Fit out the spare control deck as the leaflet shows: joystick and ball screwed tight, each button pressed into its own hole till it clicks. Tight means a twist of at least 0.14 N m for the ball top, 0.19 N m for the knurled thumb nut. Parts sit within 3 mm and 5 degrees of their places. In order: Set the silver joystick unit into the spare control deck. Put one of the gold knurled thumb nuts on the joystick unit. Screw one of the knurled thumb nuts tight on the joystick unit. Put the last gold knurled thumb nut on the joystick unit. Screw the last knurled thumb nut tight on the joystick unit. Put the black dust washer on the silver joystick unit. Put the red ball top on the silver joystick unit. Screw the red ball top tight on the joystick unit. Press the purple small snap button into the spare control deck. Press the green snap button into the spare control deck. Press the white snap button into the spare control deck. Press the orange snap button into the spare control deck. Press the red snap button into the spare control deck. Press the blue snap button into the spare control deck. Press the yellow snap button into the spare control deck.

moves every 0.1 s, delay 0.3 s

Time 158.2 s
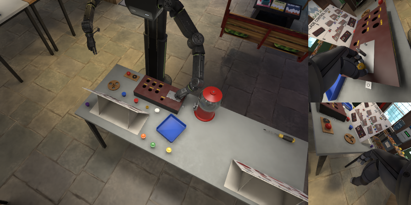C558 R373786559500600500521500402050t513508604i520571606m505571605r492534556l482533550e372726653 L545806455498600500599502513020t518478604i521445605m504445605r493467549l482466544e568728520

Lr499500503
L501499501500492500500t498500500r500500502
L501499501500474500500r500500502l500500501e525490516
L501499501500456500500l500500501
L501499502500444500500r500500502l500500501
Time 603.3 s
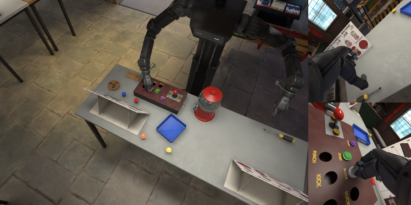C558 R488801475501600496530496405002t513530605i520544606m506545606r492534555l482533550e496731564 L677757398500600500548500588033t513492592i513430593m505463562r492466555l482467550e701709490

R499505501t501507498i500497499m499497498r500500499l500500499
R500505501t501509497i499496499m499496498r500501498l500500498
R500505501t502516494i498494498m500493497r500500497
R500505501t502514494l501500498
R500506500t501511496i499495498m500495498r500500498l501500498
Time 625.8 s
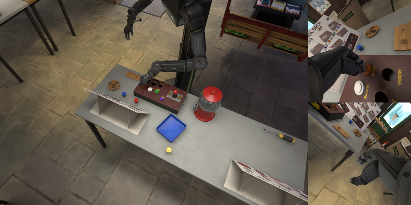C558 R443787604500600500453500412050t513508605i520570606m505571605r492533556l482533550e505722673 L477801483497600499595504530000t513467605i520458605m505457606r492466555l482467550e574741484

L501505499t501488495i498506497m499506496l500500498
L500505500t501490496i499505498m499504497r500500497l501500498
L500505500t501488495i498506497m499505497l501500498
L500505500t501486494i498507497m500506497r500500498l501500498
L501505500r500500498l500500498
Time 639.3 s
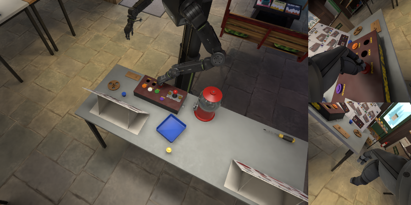C558 R443787604500600500453499412050t513508605i520570606m505571605r492533556l482533550e505722673 L510804484497600499600503503000t513464604i521460605m507460605r492466550l482467545e597722474

hold
L500506500r499499499l500499499
L500507500
L500508500
L500509500r500499499
hold
Lr500499500
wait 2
L500503500
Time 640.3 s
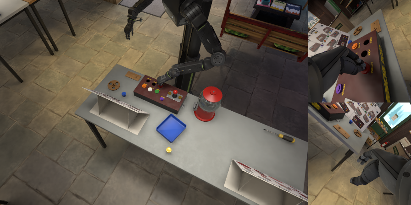C558 R444787604500600500453499412050t513508605i520570606m505571605r492533556l482533550e505722673 L510804484497600499600503503000t513464604i521460605m507460604r492464547l482465542e597722474

L500497500
L500488500e503492494
L499478500
L494471498
L486471497
L469477494t500493497i498502499m498502498r500500501l500500501
L454485492t499498499i499499499m499499499r500502505l500501503
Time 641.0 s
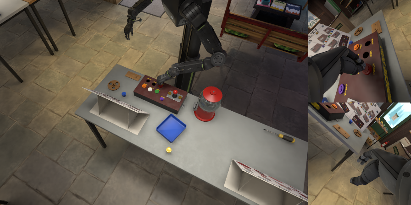C558 R443787604500600500453500412050t513508605i520570606m505571605r492533556l482533550e505722673 L509800484497600499600503504000t514464604i521459605m507460605r492464547l482465542e598721473

L441494490t499508501i499491501m499491501l501502506
L433500489t499504501i500496500m500495501r500502506l500501504
L428505489t500509501i501492500m500491501
L426507490t500503500i500498500m500497500l500500501
L427508489t500507500i500493500m500493500r500500502l500500501
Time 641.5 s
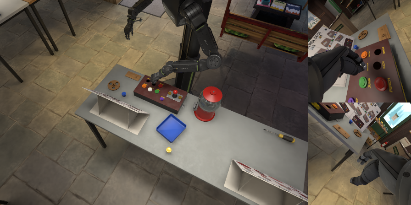C558 R443787604500600500453500412050t513508605i520570606m505571605r492533556l482533550e505722673 L495793481497600499600503504000t513467604i520454605m505455605r492466552l482467547e590722468

L428507488500500501500t500502500i499498500m500498500l500500501
L429508487t500507500i500493500m500494500l500500501
L429508487t500511500i500490500m500490500
L433509488t500515500i500485500m500485500
L438510490t500515500i500485500m500485500l501500501
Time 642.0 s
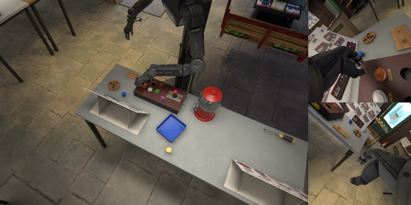C558 R443787604500600500453500412050t513508605i520570606m505571605r492533556l482533550e505722673 L467797476497600500600503504014t513474605i520448605m505447605r492467556l482467549e566733468

L449513492
L460516495
L473516496
L484515498
L493511499
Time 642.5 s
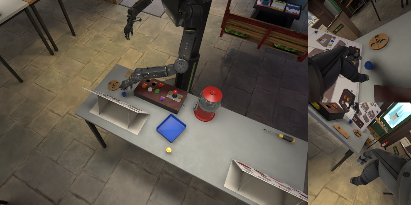C558 R443787604500600500453500412050t513508605i520570606m505571605r492533556l482533550e505722673 L443801471497600500600503504050t512492605i520429605m505429605r492467556l482467550e541736472

L497506500
L500503500
hold
hold
hold
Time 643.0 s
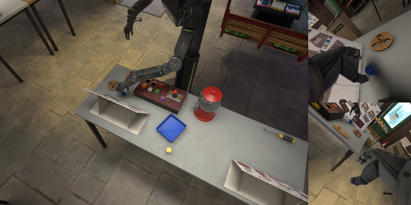C558 R443787604500600500453500412050t513508605i520570606m505571605r492533556l482533550e506722673 L437806471497600500600503504052t513493605i520428605m505428605r492466556l482467550e531736475

L501505501
L500510501
L500516501
L500519501
L500520500
L500518500
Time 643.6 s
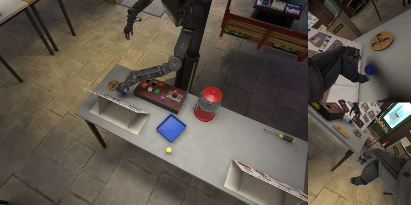C558 R443787604500600500453500412050t513508605i520570606m505571605r492533556l482533550e505722673 L437807471497600500600503504052t513493605i520428605m505428605r492466556l482467550e531736476

L500514500
L501510501t500497500i500503500m500503500
L501506501t500495500i500505500m500505500
L501504500t500495500i500505500m500505500
Lt500496500i500505500m500505500
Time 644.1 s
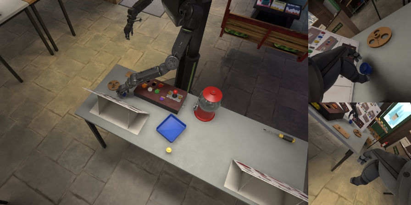C558 R443787604500600500453500412050t513508605i520570606m505571605r492533556l482533550e505722673 L437814471497600500600503504052t513493605i520428605m505428605r492466556l482467550e527736479

Lt500496500i500505500m500505500
L501500500t500496500i500505500m500505500
Lt500496500i500505500m500505500
Lt500496500i500505500m500505500
Lt500496500i500505500m500505500
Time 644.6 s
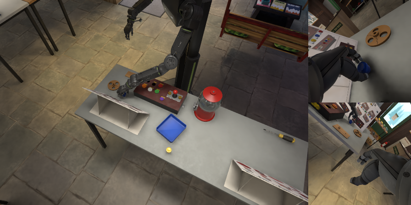C558 R443787604500600500453500412050t513508605i520570606m505571605r492533556l482533550e506722673 L437816471497600499600503504039t513487605i520435605m505436605r492466556l482467550e525736480

Lt500500499i500505500m500501500
Lt500497499i499501499m500501499
Lt501491498i499502499m500503498r500500498l500500499
Lt501486498i499504499m500505498l500500498
Lr500500497
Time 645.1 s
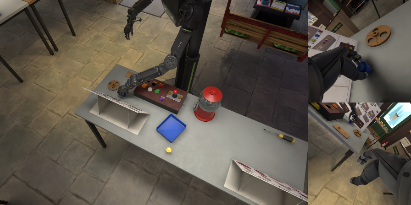C558 R443787604500600500453500412050t513508605i520570606m505571605r492533556l482533550e505722673 L437816471497600499600503504030t513484605i520442606m505441606r492466556l482467550e525736480

L501495500i499506499m500506499l500500498
L502490500r500500498l501500498
L502482499r500500498
L502476499r500500498l500500498
L502469500
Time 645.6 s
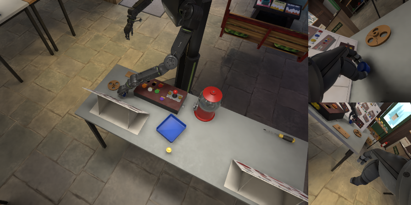C558 R443787604500600500453500412050t513508605i520570606m505571605r492533556l482533550e505722673 L437816471497600499600503504029t513482604i520441605m506441605r492467553l482467548e525736480

L504464501r500500498l500500498
L510457503
L520454506r500499498l500499498
L535456511
L549464516
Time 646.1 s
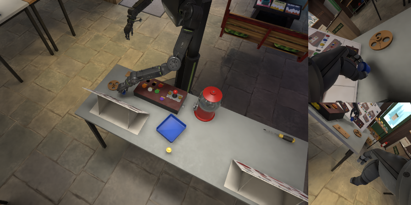C558 R443787604500600500453500412050t513508605i520570606m505571605r492533556l482533550e506722673 L437807471496600499600504504028t513482604i520441605m506441605r492467550l482467545e530736476

L561476518
L568486519r500499499l500499499
L572494519
L573497520
L573500520
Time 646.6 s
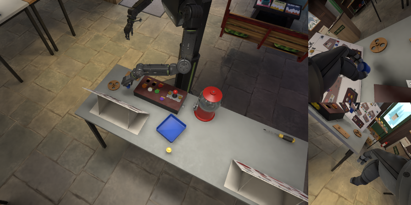C558 R443787604500600500453500412050t513508605i520570606m505571605r492533556l482533550e505722673 L449792475496600499600504504028t513482604i520441605m506441605r492466549l482466543e548736470

L572501520t500489498i500506499r499499499
L568505518
L561510517
L550517514
L537522510
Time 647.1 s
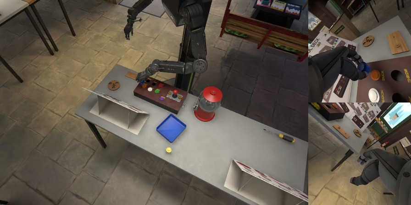C558 R443787604500600500453500412050t513508605i520570606m505571605r492533556l482533550e505722673 L476791483496600499600504504028t513482604i520442605m506441605r492465547l482465542e573732468

L524521507
L513519504
L506513502
L503508501
hold
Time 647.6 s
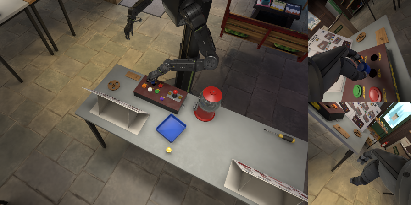C558 R443787604500600500453500412050t513508605i520570606m505571605r492533556l482533550e505722673 L495796488496600499600504504028t512482604i520442605m506441605r491464547l482465542e588728472

hold
hold
hold
L500502500
L500503500
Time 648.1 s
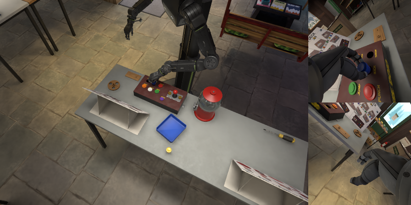C558 R443787604500600500453500412050t513508605i520570606m505571605r492533556l482533550e505722673 L496800489497600499600503504028t512482604i520442605m506441605r491464547l482465542e588729473

L500504500
L500505501t502488498m499506498
L500506501
L500508500
L501510500
L501512500
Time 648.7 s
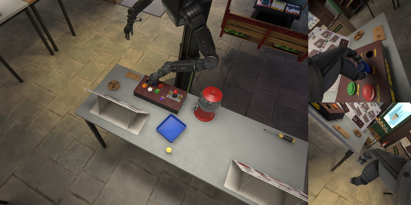C558 R443787604500600500453500412050t513508605i520570606m505571605r492533556l482533550e505722673 L496801489497600499600503504028t513482604i520442605m505441605r491464547l482465542e588729474

L501510500
L501508500t500491499i499504499m500504499
L501505500t500497500i500501500m500502500
L501504500t500501500i500499500m500499500
Li500499500m500499500
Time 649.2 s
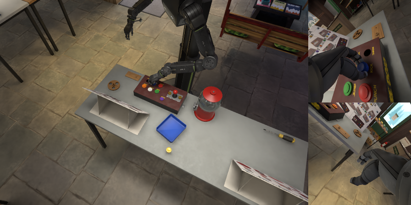C558 R443787604500600500453500412050t513508605i520570606m505571605r492533556l482533550e505722673 L496805489497600500600503504028t513482605i520442606m505441605r491464547l482465542e587731475

L501501500t500502500i500498500m500498500
L501498500t500502500i500498500m500498500
L501494500t500506500i500493500m500494500r500501501l500501501
L501490500t500508500i500493500m500494500r500502503l501502502
L501488500t500495500i499505500m501504500r500502508l501502508
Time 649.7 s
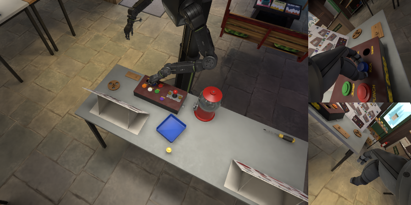C558 R443787604500600500453500412050t513508605i520570606m505571605r492533556l482533550e505722673 L496806489497600499600503504032t513484605i521439606m505439606r491464547l482465542e587731476

L501488500t500493500i499506500m501506500
L501490500i500506500
Lt500494500i500507500m500506500
Lt500495500i500507500m500506500
Lt500495500i500507500m500506500
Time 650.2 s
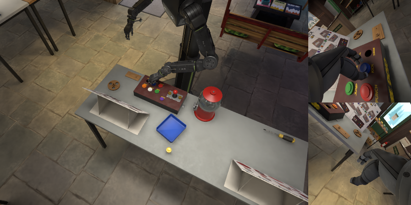C558 R443787604500600500453500412050t513508605i520570606m505571605r492533556l482533550e505722673 L496803489497600499600503504031t513483605i520440606m506440606r491467554l482467550e588730475

Lt500494499i500507499m500506499
Lt500495499i500507499m500506499
Lt499495500i500506500m500506500
Li500505500m500505500
Lt500496500i500505500m500505500
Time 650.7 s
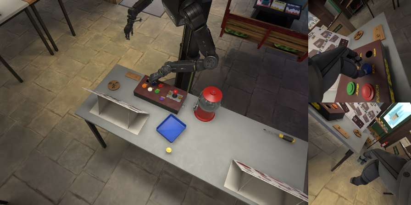C558 R443787604500600500453500412050t513508605i520570606m505571605r492533556l482533550e505722673 L496802489497600499600503504014t513476604i520450605m506448605r491466555l482467550e588730474

Lt500495500i500504500m500505500
L501500500t500495500m500504500
L501501500t500495500
L501503500t500495500
L501504500t500496499i499503499m499503499l500500499
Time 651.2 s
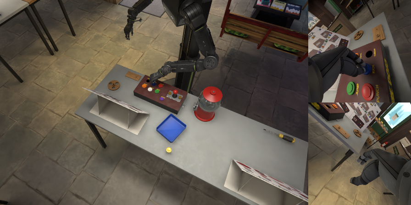C558 R443787604500600500453500412050t513508605i520570606m505571605r492533556l482533550e505722673 L496802489497600499600503504000t513469605i520457606m506456605r491466555l482467550e588730474

L500505500t501492497i498505498m499505498r500500498l500500498
L500505500t501490496
L500506500t502486494i498506497m499506496r500500497l501500498
L500505500t502486494i498507497m499506496l501500498
L501506500r500500498
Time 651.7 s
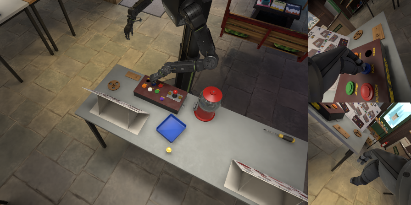C558 R443787604500600500453500412050t513508605i520570606m505571605r492533556l482533550e505722673 L496803489497600499600503504000t513465604i520459605m505459605r491466554l482467549e588730475

L500506500r500500498l500500498
L499506500t502487495r500500498l500500498
Lr500500498
Lr500499498l500499498
Lr500499498
Ll500499498
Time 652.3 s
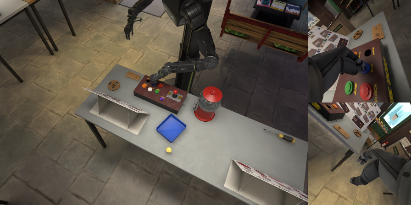C558 R444787604500600500453499412050t513508605i520570606m505571605r492533556l482533550e505722673 L496804489496600499600504504000t512464604i519459605m504460604r491467550l482467546e588730475

Lr500499499
Lr500499499l500499499
L499505499
L499501499r500499499
L499496499
L499487499e501493492
L499477500r500499500
L501468501t502492497i499503498m501503498r500500501l500500501
L501462501500499500500t501500500i500497500m501498500r500501503l501502505
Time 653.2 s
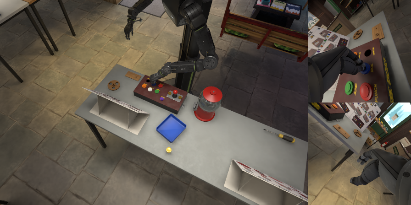C558 R443787604500600500453500412050t513508605i520570606m505571605r492533556l482533550e505722673 L496803489497600499600503504000t512463604i519459605m504460604r492464547l481465543e587730475

L502454500500498500500t501510501i501490500m501489501r500502507l500501505
L501446499500497500500t500505501i500495500m501494501r500501504l500501503
L502439495500497500500t500509501i500492501m501491501l500500501
L502436491500496500500t500503500i500497500m500497500r500500502l500500501
L505435483500496500500t500508500i500493500m500493500
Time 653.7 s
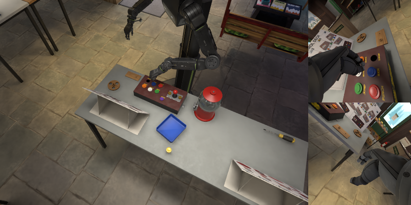C558 R443787604500600500453500412050t513508605i520570606m505571605r492533556l482533550e505722673 L496790489497600499600503505001t513467604i520453605m505454605r492466552l482466547e589726470

L507439475500496500500t500502500i500499500m500499500l500500501
L510450462500497500500t500506500i500494500m500494500r500500502l501501502
L511466451500497500500t500510500i500490500m500490500
L510488445500497500500t500515500i500485500m500485500
L509506445500497500500t500514500i500486500m500486500
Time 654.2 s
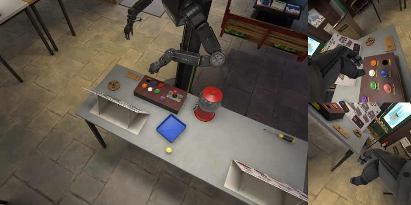C558 R443787604500600500453500412050t513508605i520570606m505571605r492533556l482533550e505722673 L497766483496600499599504510016t513475605i520447605m505447605r492466554l481466549e592713461

L508521455500497500500
L507528468500497500500
L505527482
L503522491
L502513497499499500500t500501500
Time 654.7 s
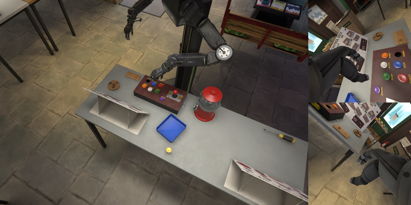C558 R443787604500600500453500412050t513508605i520570606m505571605r492533556l482533550e505722673 L501764464497600500599503514050t512492605i520429605m505429605r492466556l482467550e595696454

L501507499
hold
hold
hold
hold
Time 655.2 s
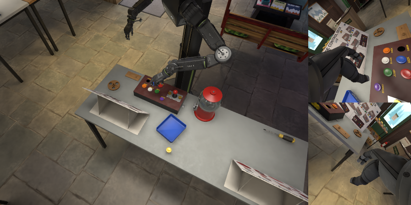C558 R443787604500600500453500412050t513508605i520570606m505571605r492533556l482533550e505722673 L502771460497600499599503516052t512493605i520429605m505429605r492466556l482467550e595698455

B499503499
B495509495
B491518489
B486528483
B482537478
B478544473
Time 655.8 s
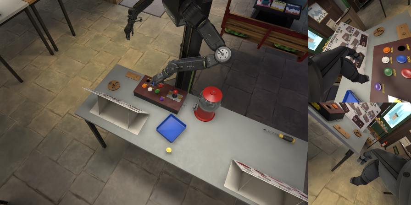C558 R445787604500600499452500412050t513508605i520570606m505571605r492533556l482533550e507722672 L502771460497600499599503515052t512493605i520429605m505429605r492466556l482467550e595699454

B475551470
B473556467
B471560464
B470563462
B469564462
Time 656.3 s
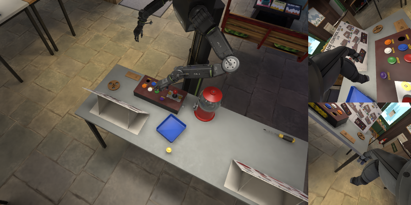C558 R467787596500600500445500417050t513508605i520570606m505571605r492533556l482533550e532722660 L511771448497600499600503506052t512493605i520429605m505429605r492466556l482467550e602699435

B470563462
B471561463
B472558465
B474553468
B477547472
